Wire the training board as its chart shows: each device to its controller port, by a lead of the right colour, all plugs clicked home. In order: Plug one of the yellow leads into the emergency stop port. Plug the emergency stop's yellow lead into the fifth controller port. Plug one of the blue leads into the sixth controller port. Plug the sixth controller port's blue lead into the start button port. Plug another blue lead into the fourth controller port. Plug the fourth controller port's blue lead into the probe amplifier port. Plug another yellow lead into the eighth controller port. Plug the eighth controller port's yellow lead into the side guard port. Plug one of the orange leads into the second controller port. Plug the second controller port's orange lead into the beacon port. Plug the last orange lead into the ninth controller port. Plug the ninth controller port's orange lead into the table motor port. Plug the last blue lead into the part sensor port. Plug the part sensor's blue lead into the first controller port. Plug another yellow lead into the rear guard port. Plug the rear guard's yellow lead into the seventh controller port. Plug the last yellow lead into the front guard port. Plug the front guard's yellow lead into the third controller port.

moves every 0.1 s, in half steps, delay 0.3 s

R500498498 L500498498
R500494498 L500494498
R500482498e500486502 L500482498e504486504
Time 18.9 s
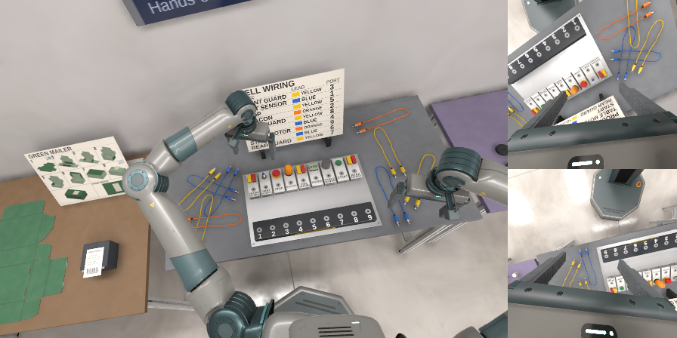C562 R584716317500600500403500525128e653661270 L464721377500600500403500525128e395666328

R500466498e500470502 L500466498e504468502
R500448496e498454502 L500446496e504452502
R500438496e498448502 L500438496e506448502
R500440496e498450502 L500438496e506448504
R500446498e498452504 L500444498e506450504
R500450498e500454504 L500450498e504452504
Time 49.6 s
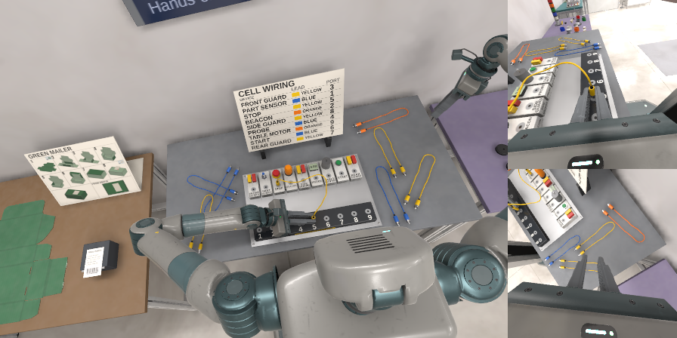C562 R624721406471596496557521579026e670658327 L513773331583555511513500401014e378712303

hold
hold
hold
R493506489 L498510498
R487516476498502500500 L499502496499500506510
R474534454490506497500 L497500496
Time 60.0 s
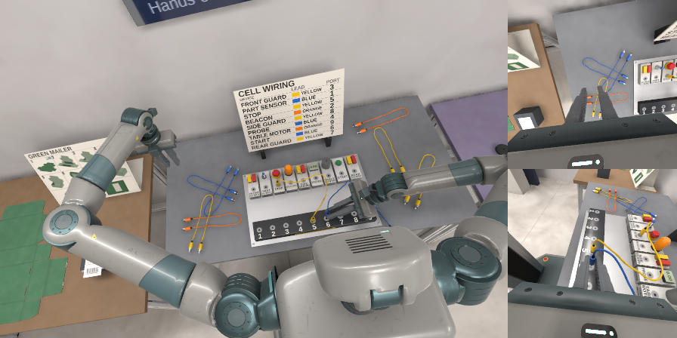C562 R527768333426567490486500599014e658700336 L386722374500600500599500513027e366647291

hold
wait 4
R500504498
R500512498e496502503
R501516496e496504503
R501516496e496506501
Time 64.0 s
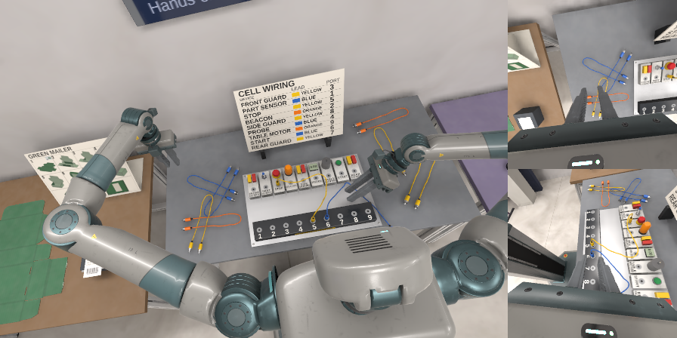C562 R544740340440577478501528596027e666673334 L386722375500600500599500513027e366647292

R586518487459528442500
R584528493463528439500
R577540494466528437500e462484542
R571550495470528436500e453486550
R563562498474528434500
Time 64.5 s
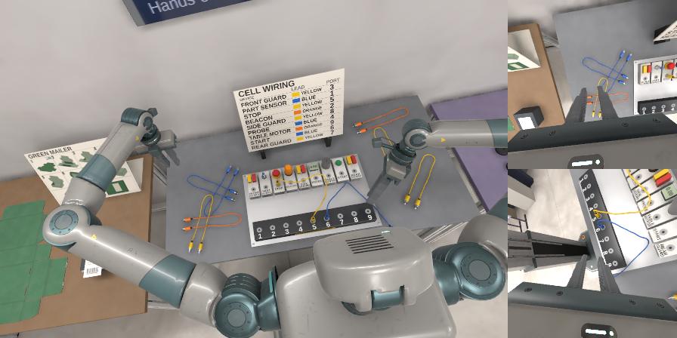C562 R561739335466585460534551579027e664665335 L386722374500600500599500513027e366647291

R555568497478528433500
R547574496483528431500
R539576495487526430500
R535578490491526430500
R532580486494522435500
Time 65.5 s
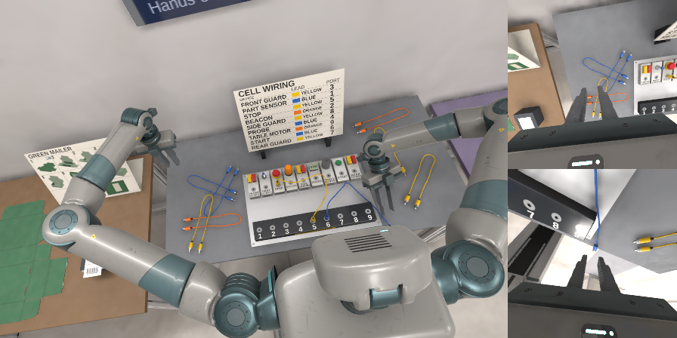C562 R582768332523575439591505541027e638671358 L386722375500600500599500513027e366647291

R505514491
R503506494
hold
hold
hold
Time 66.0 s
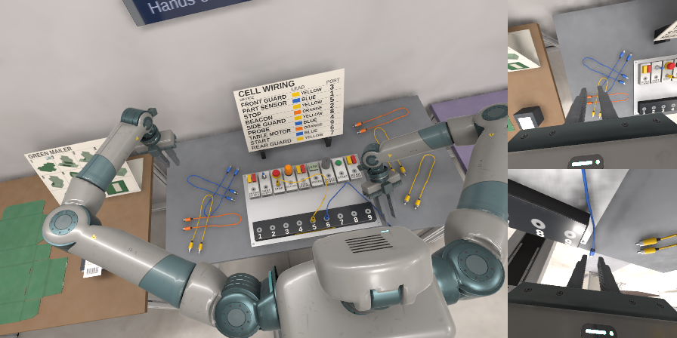C562 R584776329527574438592500540027e636678359 L386722374500600500599500513027e366647291

R505512489
R509528477
R515542464e512544487
R517546460e519556480
R517542462
R514534472
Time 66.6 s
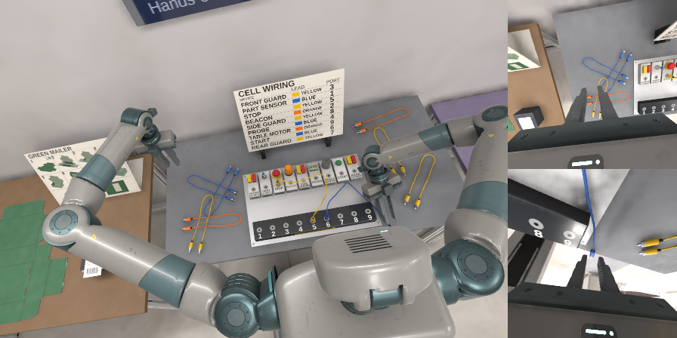C562 R585778327527574439592500540027e637680359 L386722374500600500599500513027e366647291

R508522481
R505512491
R502506496
hold
R501504496502500500474
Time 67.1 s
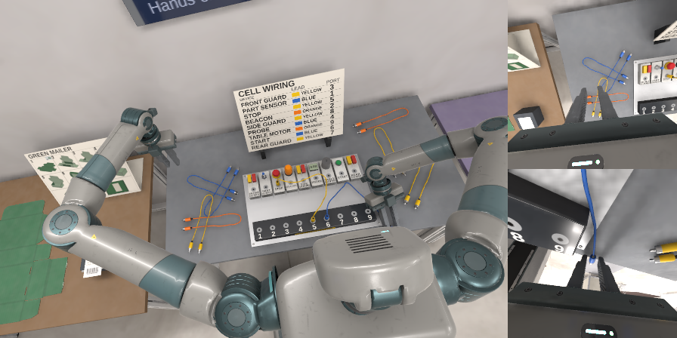C562 R588786320527574439592500540027e640688355 L386722374500600500599500513027e366647291

hold
R502504496
hold
hold
R502504496500500500500
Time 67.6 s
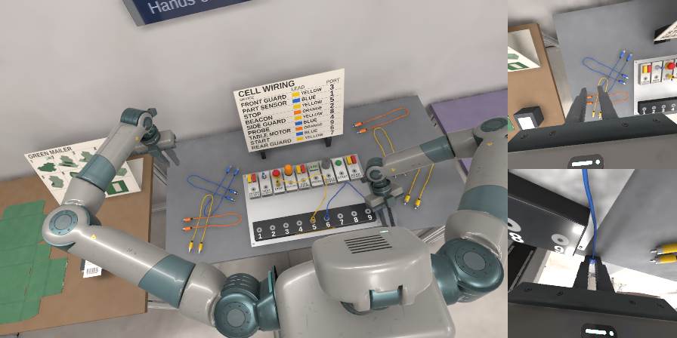C562 R588786320527575439592500540014e640688355 L386722374500600500599500513027e366647291

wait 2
R502488496
R502468496
R500434500499498506500
R497408506500496512500
R492394515500490530500
R487394521502484545500
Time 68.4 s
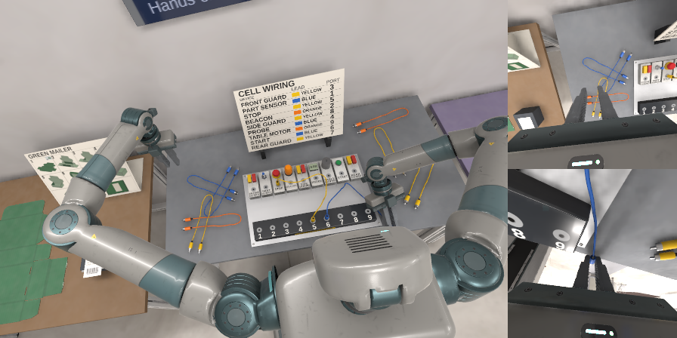C562 R588783320527575439592500540014e640687355 L386722375500600500599500513027e366647291

R480404534505478559500e574444443
R472416545508476564500
R464432560510474566500
R459444569514472564500
R456456575518472563500
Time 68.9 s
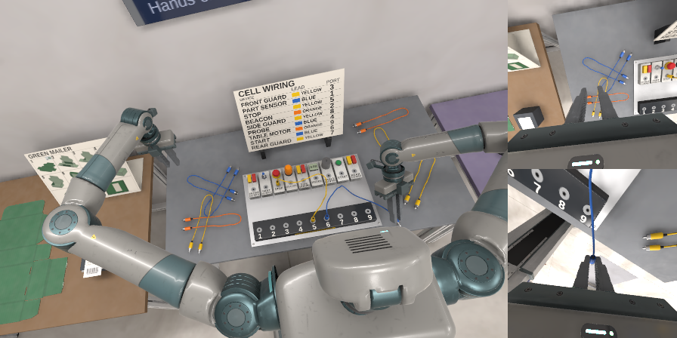C562 R585763325511581443584523549014e652675347 L386722374500600500599500513027e366647291

R454462577522472563500
R452468579526474562500
R451472580531474560500e519504478
R451476582533474559500 Le503498506
R451478584535472557500
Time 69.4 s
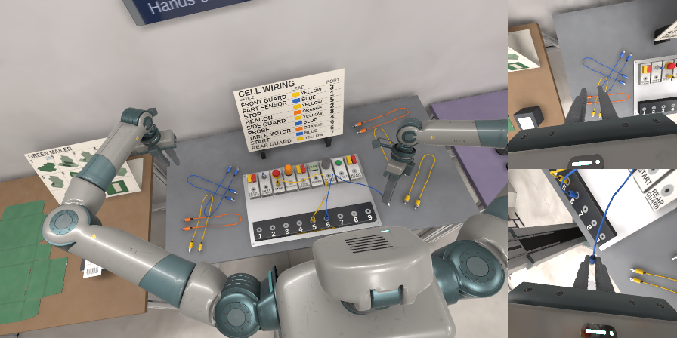C562 R576752340482586452554549569014e662672338 L386722375500600500599500513027e366647291

R449478584540474553500
R449480584544474552500
R449478584546476550500
R449480582548476548500
R449488582550478547500
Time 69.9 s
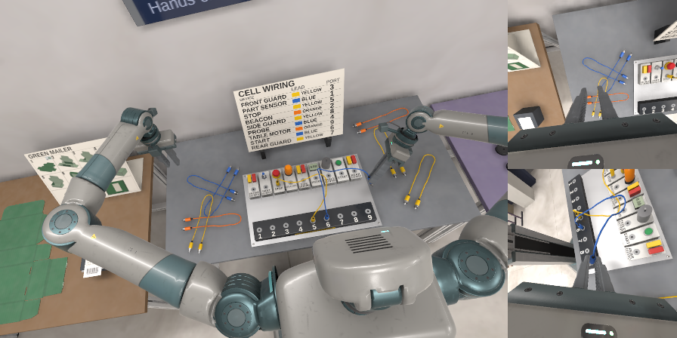C562 R565747358455583467517545588014e665673334 L386722374500600500599500513027e366647291

R450506578551480543500
R451548564542486536500
R458590547533490524500
R466614526518496514500
R476610511e472560517
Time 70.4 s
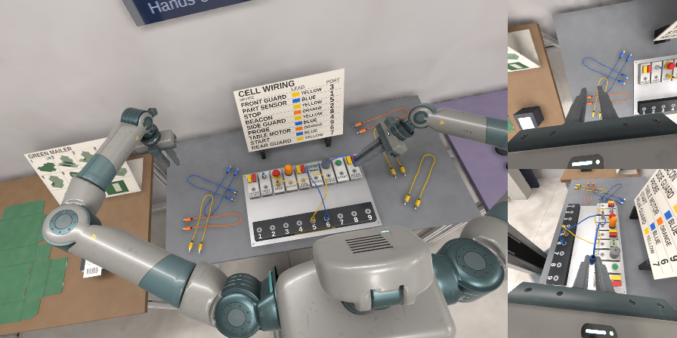C562 R554745376432572485490512599014e665680333 L386722374500600500599500513027e366647291

R486584500e478540513
R492558497e482524512
R497532496
R499518496
hold
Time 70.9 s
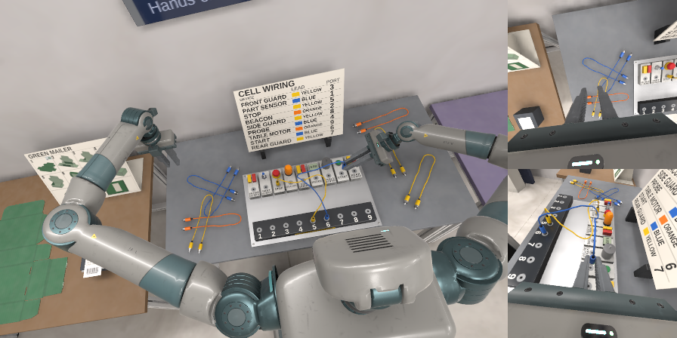C562 R548765381426567490487500599014e661693336 L386722375500600500599500513027e366647291

hold
hold
R500498498
hold
hold
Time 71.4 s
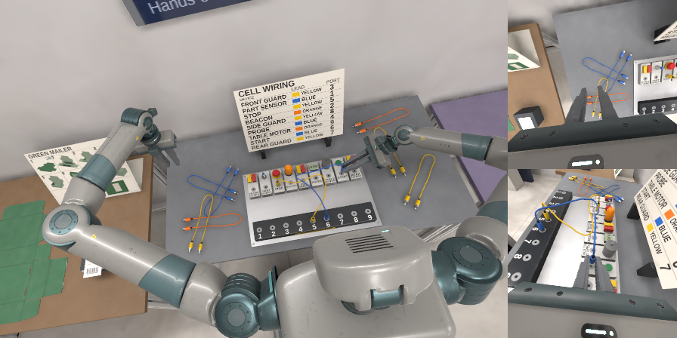C562 R548769381426567490487500599014e659695337 L386722374500600500599500513027e366647291

hold
R500500498
R500504498
R500510498
R500514498
R500516500
R500518498
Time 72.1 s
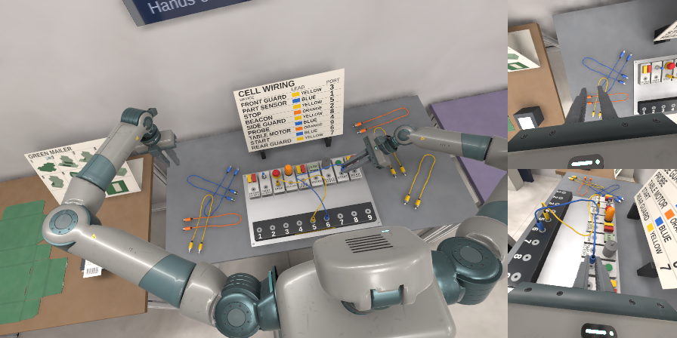C562 R547769381426567490487500599014e659695337 L386722374500600500599500513027e366647291

R500522498
R500526498502500500500
R500530498
R500528498
hold
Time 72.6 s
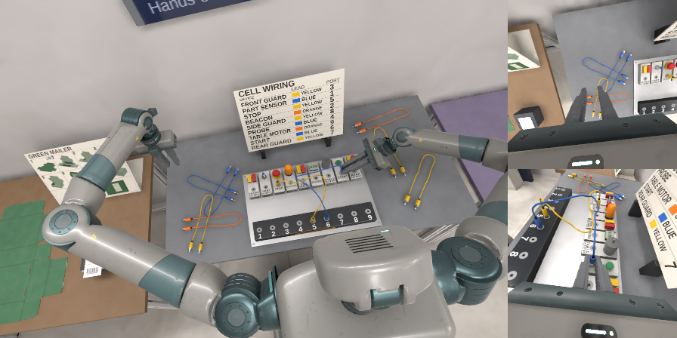C562 R547773381426567490487500599014e659697337 L386722374500600500599500513027e366647291

hold
hold
R500508498 L508510501
R500502498501500496510 L516522502498496498500
R500500498 L528542502495488491500
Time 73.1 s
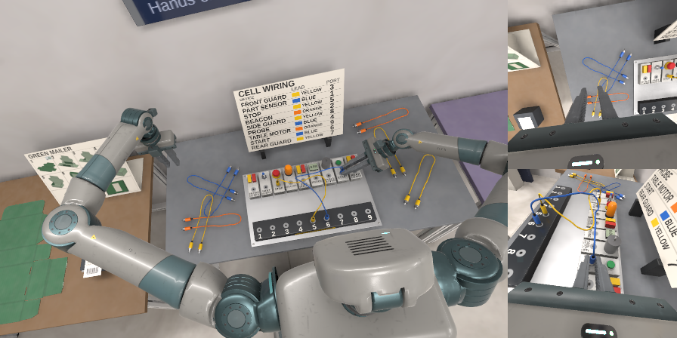C562 R547775381425566490487499599014e658699337 L386722374500600500599500513027e366647292

R500494498500500498500 L538554501492476483500
R502494496 L545568498487464474500
R504494497 L551576498482454467500
R510488499 L555582499478450467500
R522474503 L556586503474450466500
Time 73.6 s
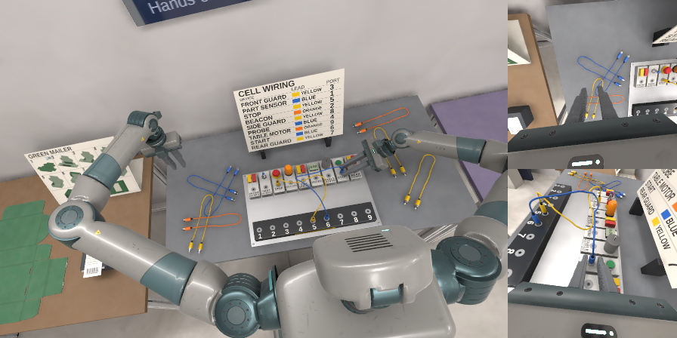C562 R547775381426567490487500599024e658699337 L391730375506600497597495522027e367649294

R538444505 L558586503472450468500e521552553
R552412505 L556586503468450468500e527556558
R556378505498502498500 L556584501466452469500
R556360505495506495503 L556584501463454471500
R551362509484518486500 L557584499461456473500
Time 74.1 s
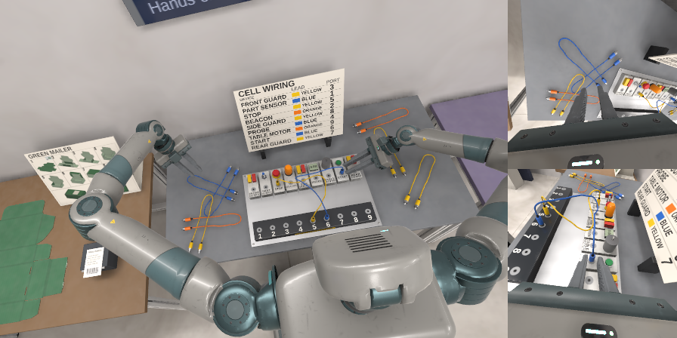C562 R551770382426567490487500599024e660696335 L402748376533593486580481557027e369659302

R549380510473530474500e512420500 L555582497461460475500
R557404515466540467500 L553574493468468480500
R568424521464546463500 L550566488477478487500
R581442527467548461500 L540548487489488493500
R587450529469550462500 L530532488
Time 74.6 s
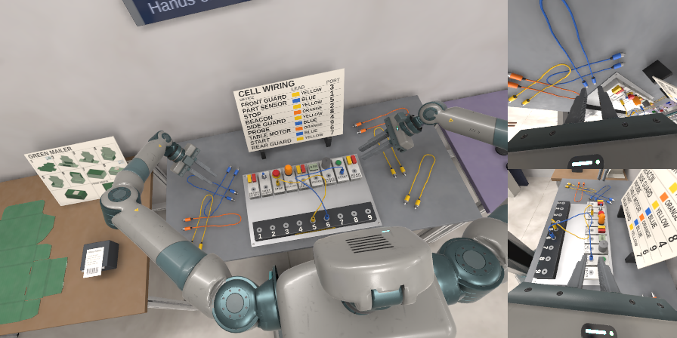C562 R563743384432573492499510599027e668682330 L414766376557579476553488584027e376674314

R589456530471554462500 L517518492500498500500
R591458532473556462500 L511510493
R591460532477556463500e488456513 L504504497
R590458534479558463500e488456513
R593458532483558462500e489456511
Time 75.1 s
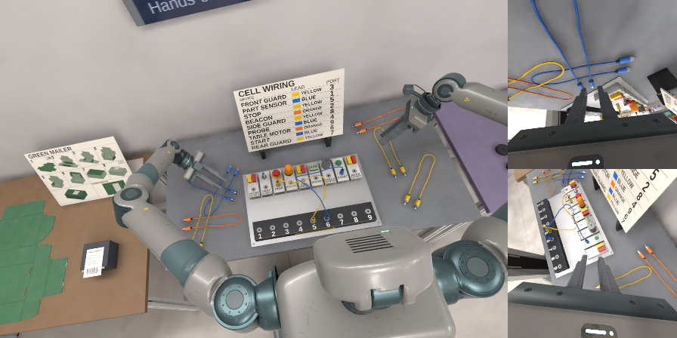C562 R580731390452587494540528587027e669670329 L421775374562574474546492589027e379682317

R593458532487560462500
R593460532489560462500
R590458534492562465500
R592458534494562465500
R593464532498558467500
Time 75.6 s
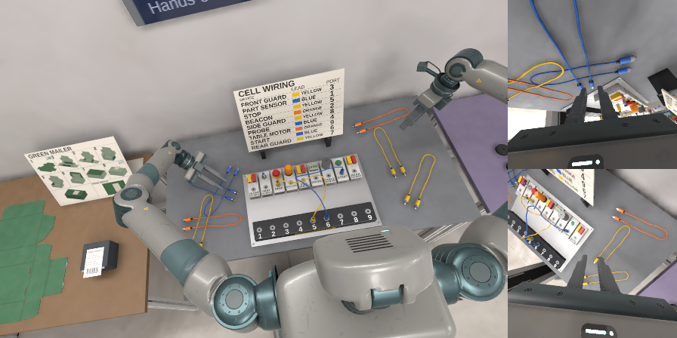C562 R600722397475597497579522557027e668661330 L421776374562574475546492589027e379682317

R587484529500546472500
R575508526501532480500
R552526517500518488500
R529532510501508494500e498504504
R510526501
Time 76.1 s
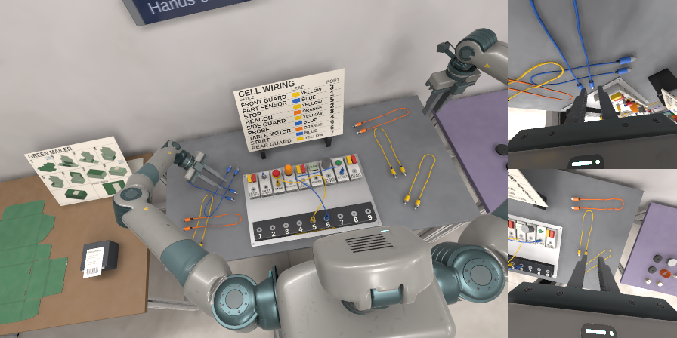C562 R619716404496600500598504519027e666655331 L421775374562574475546492589027e379682317

R502516500
hold
hold
hold
L513514492496502501500
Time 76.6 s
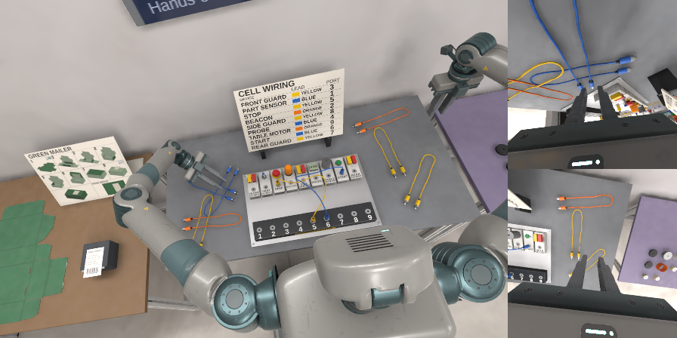C562 R624721406500600500599500513027e666656332 L421775374562574475546492589027e379682317

L526528485491502505500
L539544479489502507500
L541548477489502507500
L537544479
L528534483
L517522490
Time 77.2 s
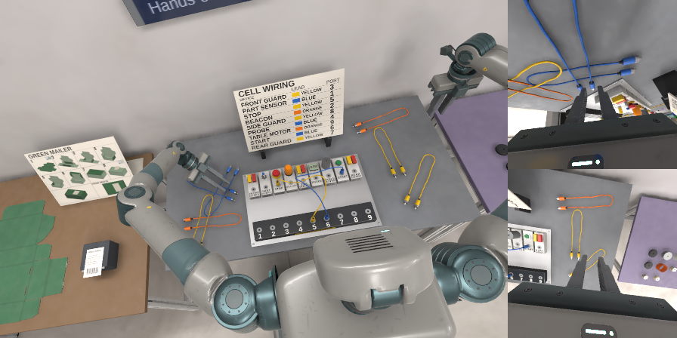C562 R624722407500600500599500513027e666656332 L425779373560574471547496588027e381684319

L507512493
hold
L502504496500500500474
hold
hold
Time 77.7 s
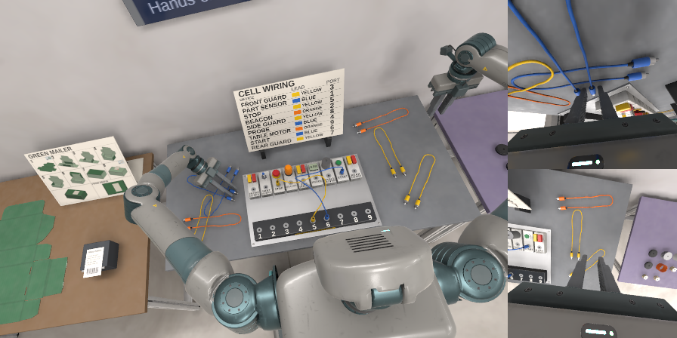C562 R624721406500600500599500513027e666656332 L430786370559574468547500588027e383687321

hold
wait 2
L501488496
L501468496
L500430498e487456494
L502396498502502498500e480436485
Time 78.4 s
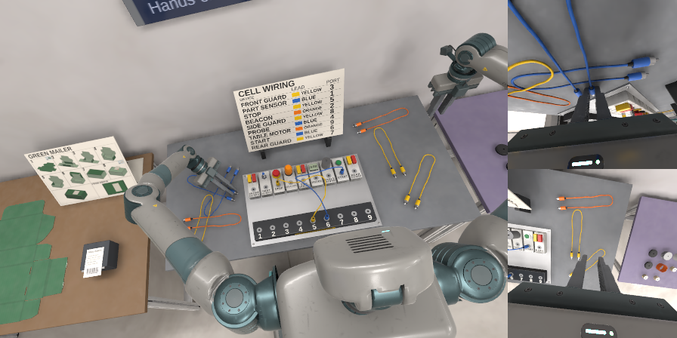C562 R624722406500600500599500513027e666656332 L430786370559574468547500588014e383687321

L502368496509508495500e473424476
L503360494517518490500
L503366494530528484500
L505380495541538479500
L507390493547542476500
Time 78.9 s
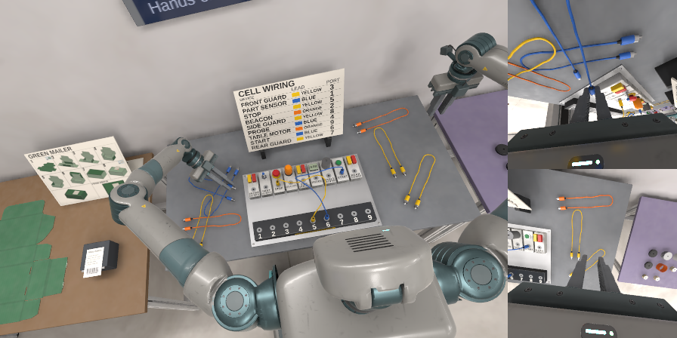C562 R624721407500600500599500513027e666656332 L431769370559575470549497587014e379678317

L511394491549544476500
L516396488551544476500
L520398484551546478500e479476461
L531408478553546481500e479480459
L544418471553546483500e481480459
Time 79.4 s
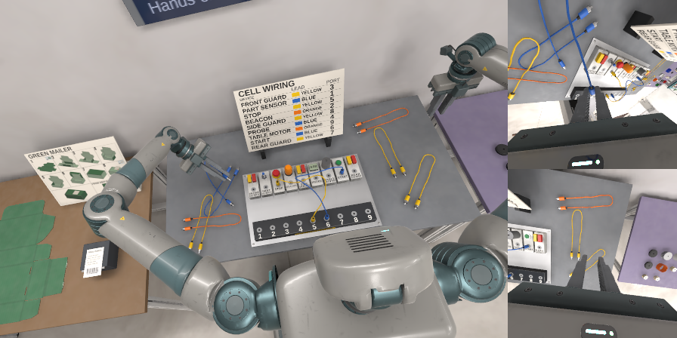C562 R624722407500600500599500513027e666656332 L432744369562574476568464564014e371668307

L560442459553544483500
L573464453555544483500
L579490448555544483500
L583504446556544485500
L583512446556544487500
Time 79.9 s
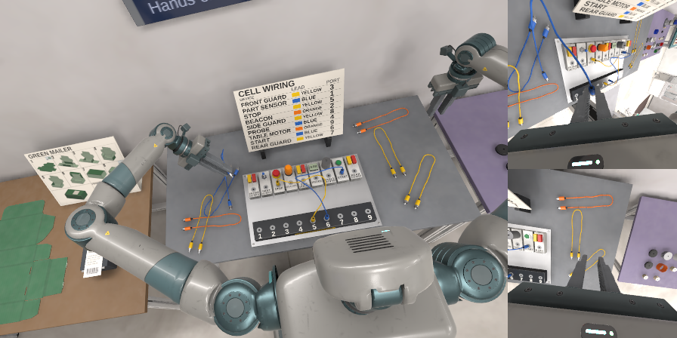C562 R624722406500600500599500513027e666656332 L441727363565574484576437519014e366663296

L583516446556544487500
L581520446556544489500
L582524446558544489500
L579526448558542491500
L581528448558542491500e500518502
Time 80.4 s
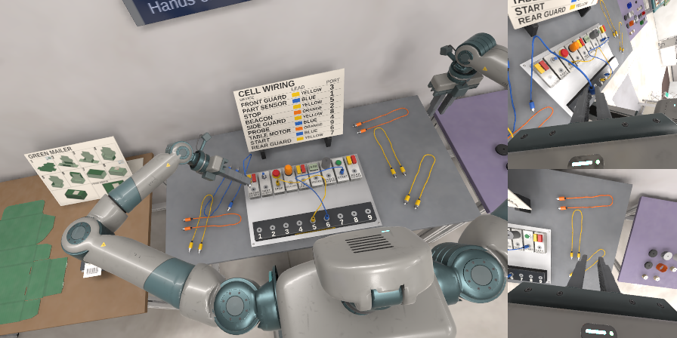C562 R624721407500600500599500513027e666656332 L458728352569572492567433467014e363667289

L579528450557542493500
L578528456559542495500
L575528467559542497500
L571530479559540497500
L567542482557540499500
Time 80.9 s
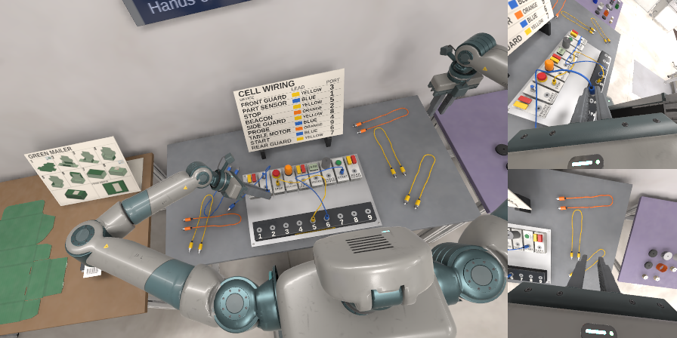C562 R624721407500600500599500513027e666656332 L476734342571570500545454424014e362672288

L568556476555536499500
L564582460542528499500
L559604447528518500500
L547614451e527588526
L533608464e526582517
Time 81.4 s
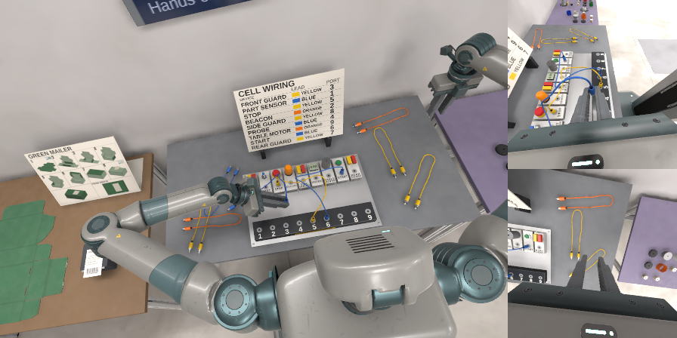C562 R624722407500600500599500513027e666656332 L491744337573568508519491402014e365678296

L518584482502500500500
L509560489
L504534497
L502518496
hold
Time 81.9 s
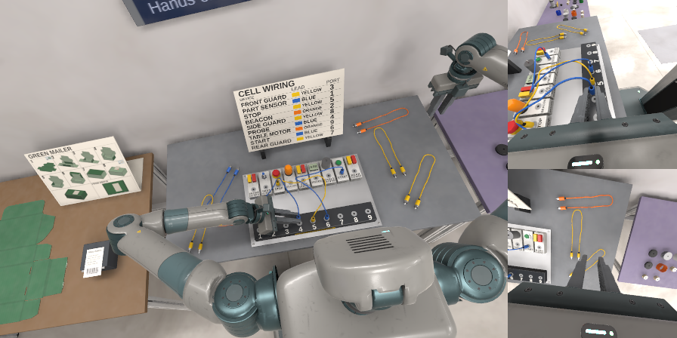C562 R624722407500600500599500513027e666656332 L499766329574567510513500401014e371695300

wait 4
L498500498
hold
hold
L498498498
hold
hold
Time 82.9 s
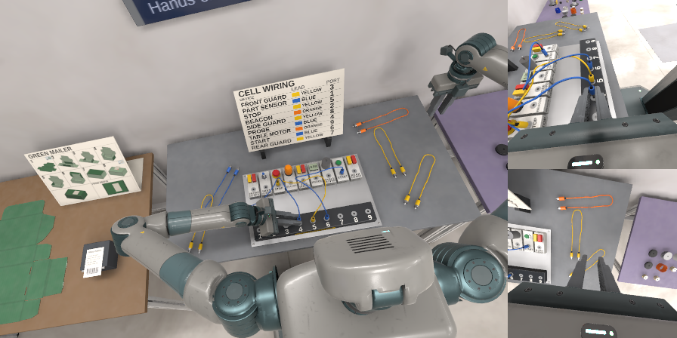C562 R624722407500600500599500513027e666656332 L499769329574567510513500401014e372699300

hold
L500506498
L500512498
L500516498
L498516498
L498518498
L498522498
L500528498
